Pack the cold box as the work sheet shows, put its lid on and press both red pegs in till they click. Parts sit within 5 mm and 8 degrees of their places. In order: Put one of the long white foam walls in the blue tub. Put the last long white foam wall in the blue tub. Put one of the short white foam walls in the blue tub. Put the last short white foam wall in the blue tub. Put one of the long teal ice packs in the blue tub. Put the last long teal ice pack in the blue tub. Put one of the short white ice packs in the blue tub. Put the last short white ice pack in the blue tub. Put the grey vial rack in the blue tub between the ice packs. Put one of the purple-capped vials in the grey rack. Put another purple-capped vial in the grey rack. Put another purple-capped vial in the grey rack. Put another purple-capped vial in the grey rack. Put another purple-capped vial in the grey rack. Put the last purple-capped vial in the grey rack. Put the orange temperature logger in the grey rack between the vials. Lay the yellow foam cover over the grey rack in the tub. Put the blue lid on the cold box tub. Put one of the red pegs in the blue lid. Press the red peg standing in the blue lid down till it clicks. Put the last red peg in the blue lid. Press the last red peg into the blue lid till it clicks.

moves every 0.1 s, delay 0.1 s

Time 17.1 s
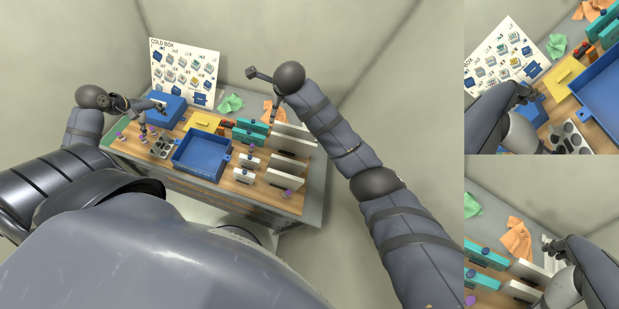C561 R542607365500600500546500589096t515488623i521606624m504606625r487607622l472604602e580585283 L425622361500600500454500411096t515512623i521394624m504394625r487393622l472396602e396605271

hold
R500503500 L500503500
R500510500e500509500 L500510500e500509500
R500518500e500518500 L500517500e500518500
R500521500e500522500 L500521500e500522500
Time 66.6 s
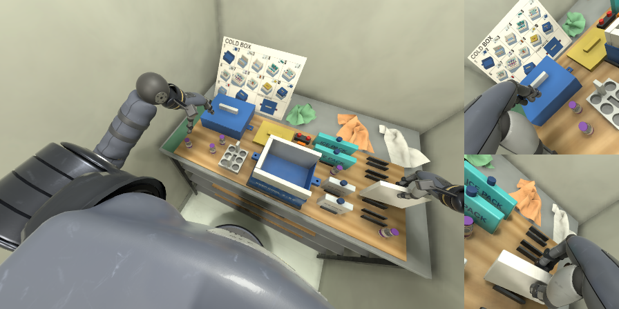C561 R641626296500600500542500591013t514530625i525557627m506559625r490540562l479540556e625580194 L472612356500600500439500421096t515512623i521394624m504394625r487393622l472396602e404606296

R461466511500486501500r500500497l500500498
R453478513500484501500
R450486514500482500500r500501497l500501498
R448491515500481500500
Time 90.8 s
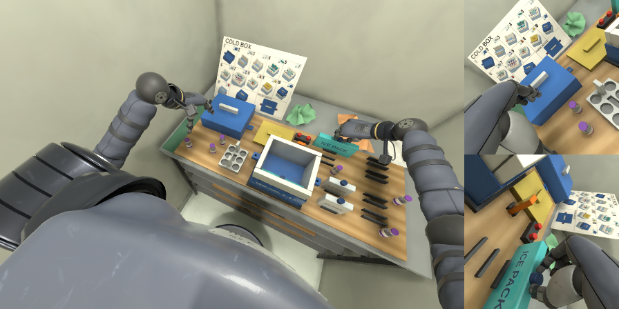C561 R618642356516593534411500545009t515529625i516562626m506543574r490540566l479539559e612587257 L473612356500600500439500421096t515512623i521394624m504394625r487393622l472396602e404606296

Rt503525491i504480492m500500497
R500500500i504479491m500500497r500500497l501501497
R499489500m500500497r500500497
R499475499500502500500t501523492i502479492m500500497l500500498
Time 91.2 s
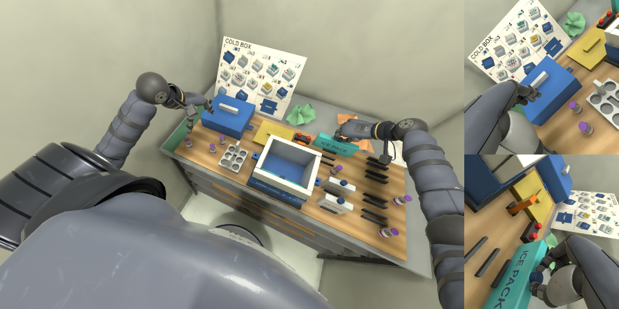C561 R618642356516593533411499545006t516532625i517561626m506544570r491540563l479539556e612587257 L472612356500600500439500421096t515512623i521394624m504394625r487393622l472396602e404606296

R496457498500505500500m500500497r500500497l500500498
R492448495500508500500
R483448492500510500500m500500497r500501497l500501498e518485483
R474455488500511500500
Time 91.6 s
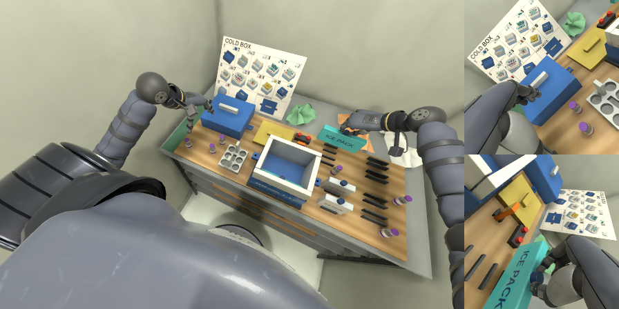C561 R615623354520593532415500553006t515532625i515562626m506544567r491540559l479540554e619581250 L472612356500600500439500421096t515512623i521394624m504394625r487393622l472396602e404606296

R465465483500511500500t503523492m500500497r499501498l500501498
R459474480500510500500
R454482478500510501500
R452487476500509501500m500501499r500502499l500501499
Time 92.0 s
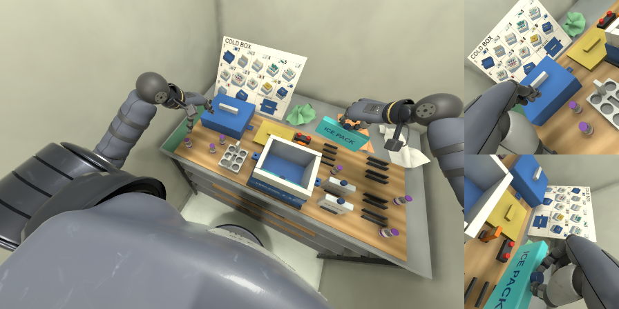C561 R602611348525593529424500565006t515532625i515562626m507544564r490541557l479541552e623580244 L472612356500600500439500421096t515512623i521394624m504394625r487393622l472396602e404606296

R452489477499509500500
R452489478499509500500
R451490478500509501500
R452490477500509501500
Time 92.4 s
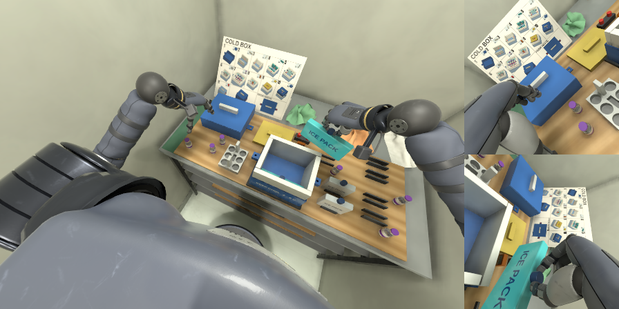C561 R581606338528593525434501575006t515532625i515562626m507545563r490543556l478542551e622582243 L472612356500600500439500421096t515512623i521394624m504394625r487393622l472396602e404606296

R452492478500509500500
R452495479500510500500
R462502484500509500500
R475508489499507500500
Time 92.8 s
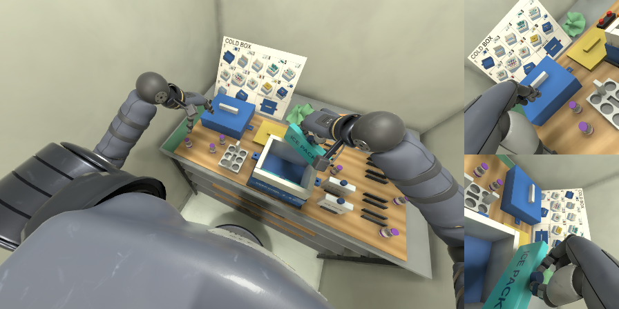C561 R558603327531593521446499584006t515532625i515562626m507545563r490543556l478542551e614587253 L472612356500600500439500421096t515512623i521394624m504394625r487393622l472396602e404606296

R488508494499504500500
hold
R500499499t501522492i504478491
hold
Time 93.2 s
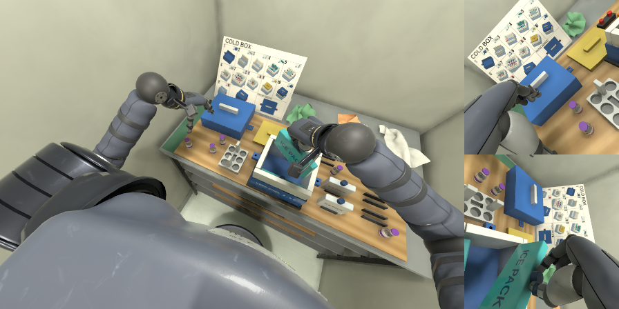C561 R553605325533593518451500587006t515532625i515562626m507545563r490543556l478542551e612589254 L472612356500600500439500421096t515512623i521394624m504394625r487393622l472396602e404606296

R499500500
R500511500500498501500
R501522500500495502500
R504519502500490502500
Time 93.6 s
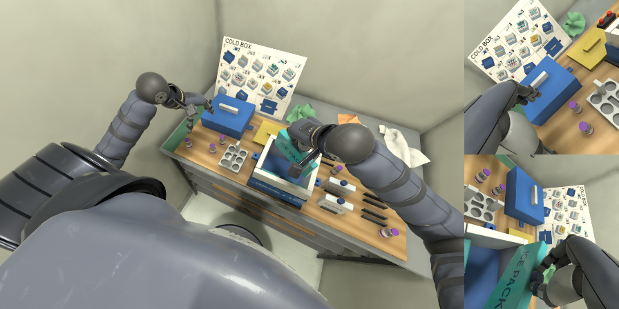C561 R553607325532593518450500587006t515532625i515562626m507545563r490543556l478542551e612590253 L473612356500600500439500421096t515512623i521394624m504394625r487393622l472396602e404606296

R505510505500485501500
R506504508500484501500
R505503509500483500500
R505503509500483500500
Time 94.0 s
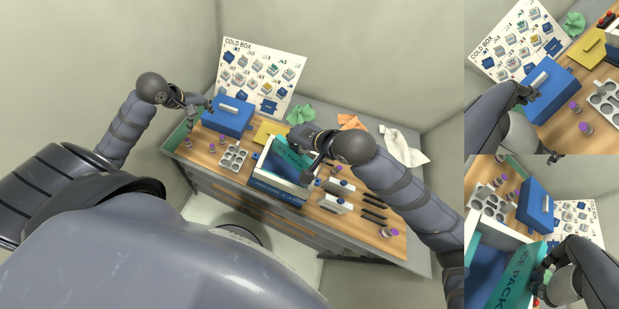C561 R555613327526594524434499575006t515532625i515562626m507545563r490543556l478542551e615590247 L472612356500600500439500421096t515512623i521394624m504394625r487393622l472396602e404606296

R507503509500483500500
R507502508500483501500
R507504508500484501500
R505511507501488500500
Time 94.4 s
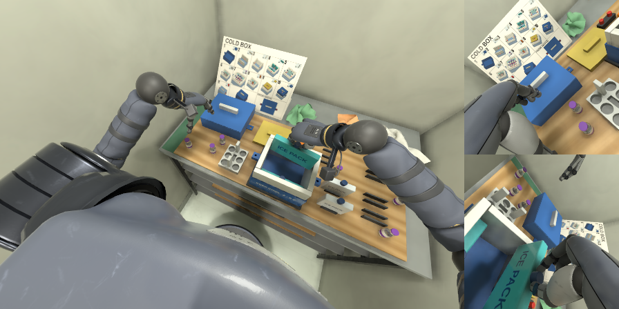C561 R558615332518594530415499553006t515532625i515562626m507545563r490543556l478542551e619585246 L472612356500600500439500421096t515512623i521394624m504394625r487393622l472396602e404606296

R504520505502492499500
R502526502503496498500
R501528501504499498500
R501529501504500498500
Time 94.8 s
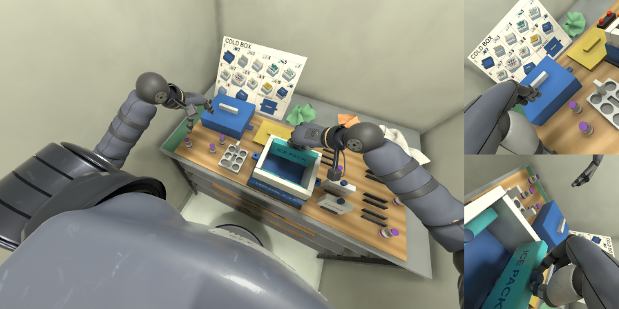C561 R560625334516592535410499544006t515532625i515562626m507545563r490543556l478542551e618589244 L472612356500600500439500421096t515512623i521394624m504394625r487393622l472396602e404606296

R500527501503500498500
R500522501502500499500
R500517501
R500509500500500500500
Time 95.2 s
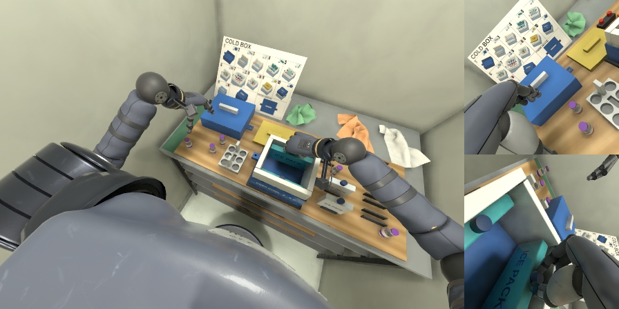C561 R560636335518591538410499544006t515532625i515562626m507545563r490543556l478542551e616593242 L472612356500600500439500421096t515512623i521394624m504394625r487393622l472396602e404606296

R500502499
hold
hold
R500500500t501518494i503482494
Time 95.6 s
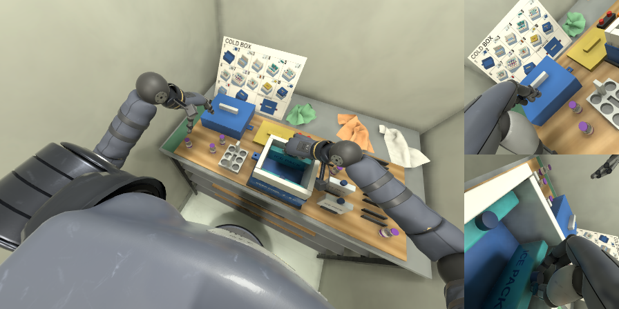C561 R560638335518591538410499544006t514532625i515562625m507545563r490543556l478542551e616593242 L472612356500600500439500421096t515512623i521394624m504394625r487393622l472396602e404606296

Rt500507498i501493498
Rt500499500i500501500
R500497500t500498500i500502500
R500485501t500497500i500503500
R502471499499500501500t500496500i500503500
R513468486494500503500t501490500i500510500m500500502r500498503l500499501
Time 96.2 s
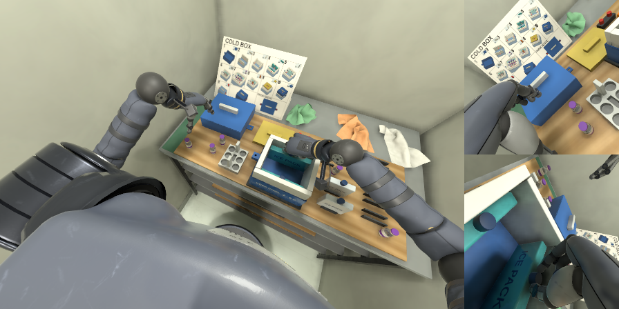C561 R560635336518591538410499544010t514530625i515564626m507545563r490543556l478542551e616592242 L472612356500600500439500421096t515512623i521394624m504394625r487393622l472396602e404606296

R524473472489500505500t501487500i500512500m500499507r500498506l501498505
R533484464488500506500m500498508r500498506l500498504
R537493461488501506500m500499507r500500503l501498506
R537499458488501505500m500500505r500500502
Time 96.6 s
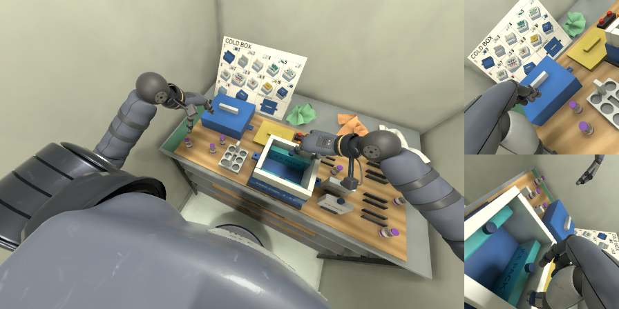C561 R569624325512596527410499544027t515518625i515576626m507543569r490541561l479540555e624584235 L473612356500600500439500421096t515512623i521394624m504394625r487393622l472396602e404606296

R536501458488500505500r500500502l500500504
R535502459488500506500l500500502
R535505460488500506500r500500502
R534514462487500506500r500500502e505486474
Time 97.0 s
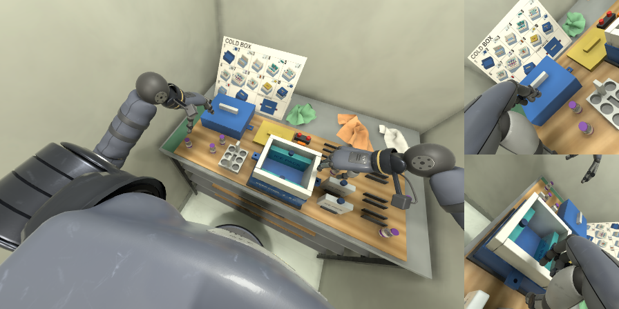C561 R586624304503600508411499545030t515516625i515577626m507543574r490540564l478539559e630575215 L472612356500600500439500421096t515512623i521394624m504394625r487393622l472396602e404606296

R529523466486501506500
R519528479488501505500
R509529491491500504500
R503519497
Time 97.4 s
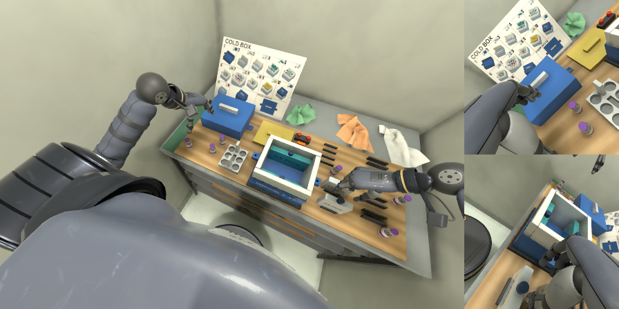C560 R596632292495600491411500546030t515515625i515577626m507543574r490540566l479539559e630574211 L472612356500600500439500421096t515512623i521394624m504394625r487393622l472396602e404606296

hold
hold
hold
hold
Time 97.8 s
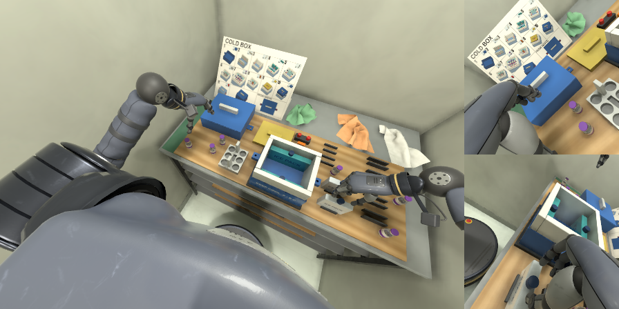C561 R596637291493599487411500545030t515515625i515577626m507543574r490540566l479539559e630576212 L472612356500600500439500421096t515512623i521394624m504394625r487393622l472396602e404606296

R501507500t500505500i500495500
R501513500t500506500i500494500
R500512499i500494500
R500508499t500505500i500493500
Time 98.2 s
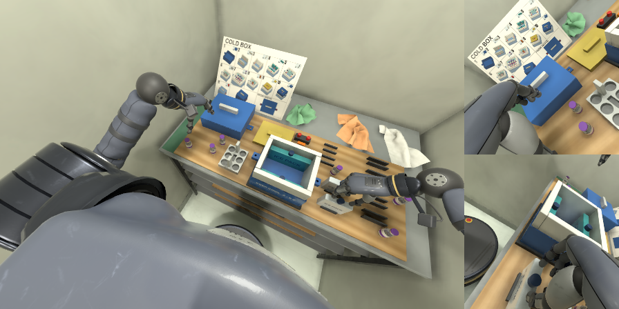C561 R597641290493599487411500545023t515520625i515573626m507543574r490540566l479539559e629578212 L472612356500600500439500421096t515512623i521394624m504394625r487393622l472396602e404606296

Rt500505500i500494500
Rt500505500i500493500
Rt500506500i500493500
Rt500506500i500493500
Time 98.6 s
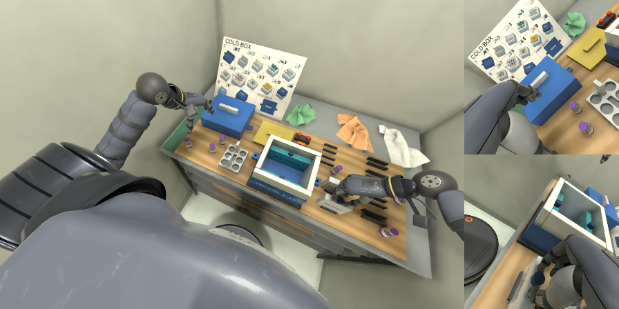C561 R597642290494599488411500545015t515525625i515566626m507543574r490540566l479539559e629578212 L472612356500600500439500421096t515512623i521394624m504394625r487393622l472396602e404606296

Rt500506500i501493500
Rt499506499i500498499
Rt500505499i501493498
Rt501512496i502486495m500500498r500500498l500501498
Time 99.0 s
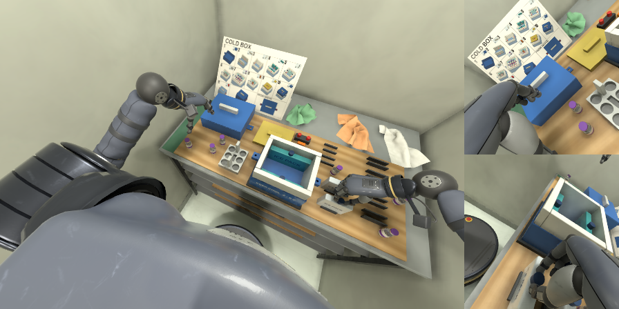C561 R597642290494599488411500545008t515530625i515562626m507543574r490540566l479539559e629578212 L472612356500600500439500421096t515512623i521394624m504394625r487393622l472396602e404606296

R500498500t502518494i504479493m500500497r500500497l501500497
R500487500500502500500t502519493i504479492m500500497l501500497
R500473500500505500500t502520493m500500497r500500497l501501497
R500461500499511499500t502519494m500500497r500500497l501500498
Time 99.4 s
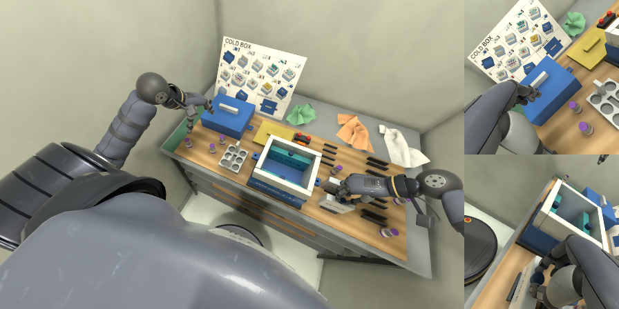C561 R597638290493599488412500548007t515530624i518560626m507544571r490540563l479539557e629577211 L472612356500600500439500421096t515512623i521394624m504394625r487393622l472396602e404606296

R499455501499516499500m500500497l500500498
R496456502499518499500t503519494m500500497r500500497l500500498
R493460504499519499500
R488465509499519499500t504519494m500500497r500501497l500501498
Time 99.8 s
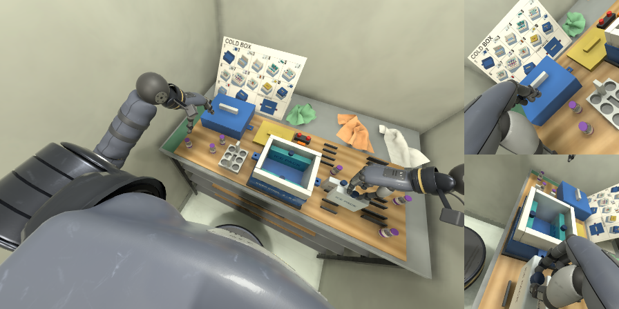C561 R596620291492599488426502567006t515530624i518559626m507544567r490540559l479540554e632569206 L472612356500600500439500421096t515512623i521394624m504394625r487393622l472396602e404606296

R484470514499519500500
R477475518499519500500e503496513
R471479521499519499500m500501498r499501499l500501499
R466482524498519499500
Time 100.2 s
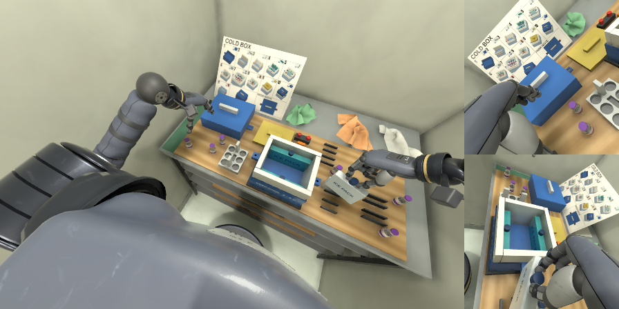C561 R587607298490599489448504585007t515530624i518559626m507544564r491541557l479541552e633565208 L472612356500600500439500421096t515512623i521394624m504394625r487393622l472396602e404606296

R463485527498519500500
R462487528499519500500t504519494r500501499
R462488528499519500500
R463488527499519500500
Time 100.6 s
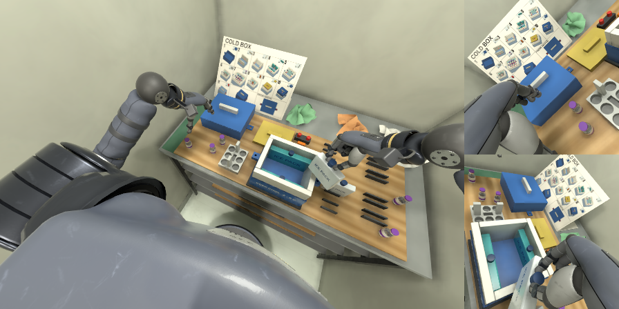C561 R571601310488599490474507596007t516530624i518559626m507545563r490542556l478541551e631570226 L472612356500600500439500421096t515512623i521394624m504394625r487393622l472396602e404606296

R463487526499519500500
R464489526498520500500
R465492525498520500500
R467497523499519500500t504520494r500501500
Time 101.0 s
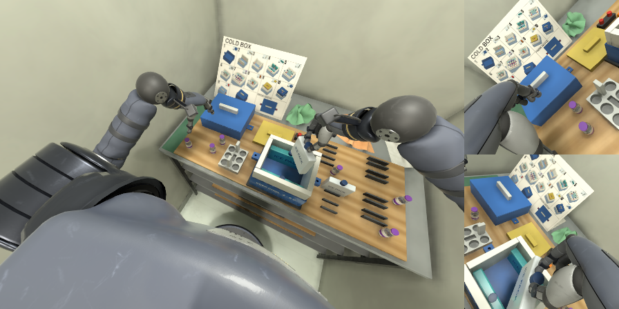C561 R555597321485598491504509599007t516530624i518559626m507545563r490542556l478541551e623572250 L472612356500600500439500421096t515512623i521394624m504394625r487393622l472396602e404606296

R471503521499519500500
R477511517499519500500
R482516513499518500500
R489520507499515500500e484508512
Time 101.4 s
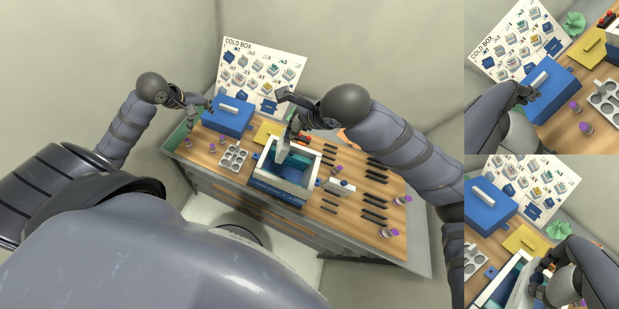C561 R543600331483598494535512593007t517530625i518559626m507545563r490543556l478541551e608576270 L473612356500600500439500421096t515512623i521394624m504394625r487393622l472396602e404606296

R495520503499511500500
R499513501500506500500
hold
hold
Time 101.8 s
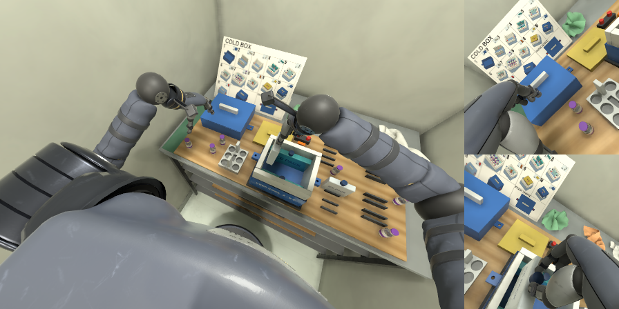C561 R541607332482598496545512589007t518530625i518559626m507545563r490543556l478541551e605578271 L472612356500600500439500421096t515512623i521394624m504394625r487393622l472396602e404606296

R500499499
hold
hold
R500511502498501499500
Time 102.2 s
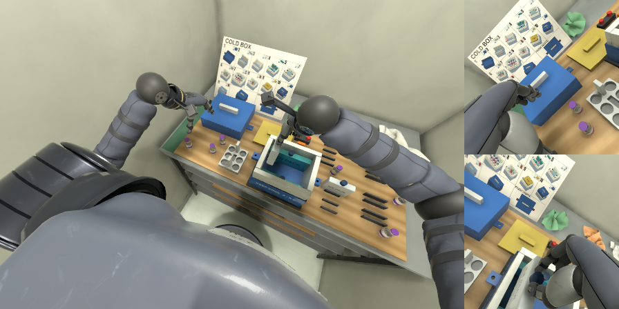C561 R541606332482598496545512589007t518530625i518559626m507545563r490543556l478541551e605578271 L472612356500600500439500421096t515512623i521394624m504394625r487393622l472396602e404606296

R499523504497501498500
R498526504498501498500
R499522504499501498500
R500516504
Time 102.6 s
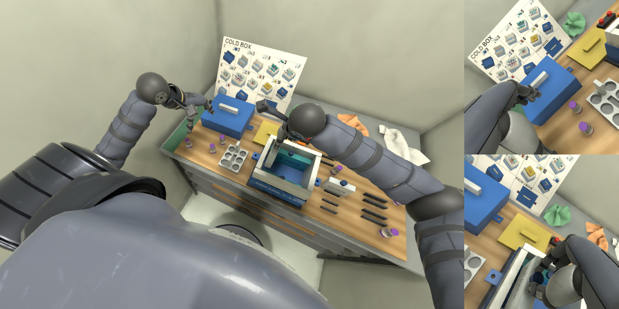C561 R541617334485599493546514587007t518530625i518559626m507545563r490543556l478541551e603582271 L472612356500600500439500421096t515512623i521394624m504394625r487393622l472396602e404606296

R501509504501500499500
R499505500504500498500
R497504495506500497500
R496505493508500496500
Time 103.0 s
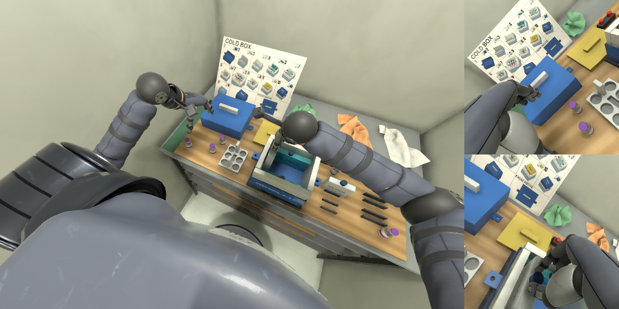C561 R540620334487599496547510588007t518530625i518559626m507545563r490543556l478541551e602583271 L472612356500600500439500421096t515512623i521394624m504394625r487393622l472396602e404606296

R496508492508500497500t504520493e502505495
R497516493507500500500e503507492
R498523495505500502500
R498526498503500504500
